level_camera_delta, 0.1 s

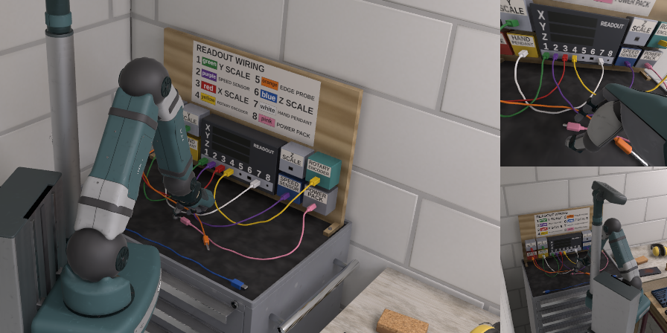R -92 1082 1699, -36 86 37, 85 13 51, 20, tips 15 11 124, 21 52 124, 5 40 64. Base. Camera 1118, 3 48 88, 100 -6 0

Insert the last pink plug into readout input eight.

R502505502500500500501t500500500i500500500m500500501 B500500500
